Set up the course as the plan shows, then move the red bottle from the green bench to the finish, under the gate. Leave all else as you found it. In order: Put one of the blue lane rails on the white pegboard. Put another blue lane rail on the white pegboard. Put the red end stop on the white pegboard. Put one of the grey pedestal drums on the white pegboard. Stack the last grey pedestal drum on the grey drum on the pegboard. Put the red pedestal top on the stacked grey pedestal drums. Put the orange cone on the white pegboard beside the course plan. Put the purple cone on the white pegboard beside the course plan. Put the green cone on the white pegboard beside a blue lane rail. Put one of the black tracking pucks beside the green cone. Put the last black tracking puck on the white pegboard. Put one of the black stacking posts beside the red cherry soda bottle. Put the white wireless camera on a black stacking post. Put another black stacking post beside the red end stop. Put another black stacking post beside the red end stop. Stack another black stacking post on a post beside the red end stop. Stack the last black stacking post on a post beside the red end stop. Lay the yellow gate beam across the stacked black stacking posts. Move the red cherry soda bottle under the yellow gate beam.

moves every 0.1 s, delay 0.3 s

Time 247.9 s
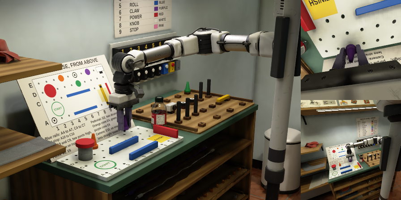C516 R475637629500600500442500419029e549569680

R500506500
R500506500
R500507500
R500506500
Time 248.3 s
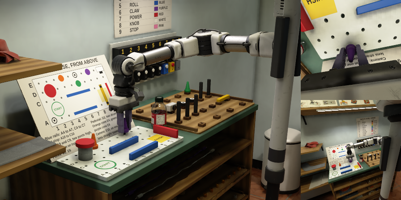C516 R475640629500600500442500419029e550570680

hold
R500501500
hold
hold
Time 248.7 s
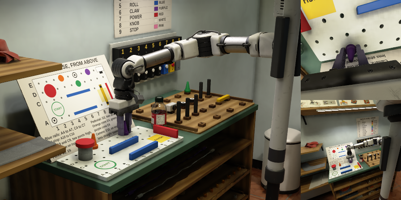C516 R475643629500600500442500419029e549571680

R500501500500500500519
hold
hold
hold
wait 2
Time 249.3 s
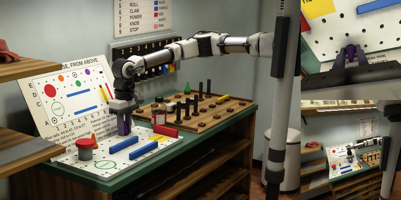C516 R475643629500600500442500419036e549571680

R500491500
R500475500e501492502
R500459503
R503449506500501500500
R507447512501502500500
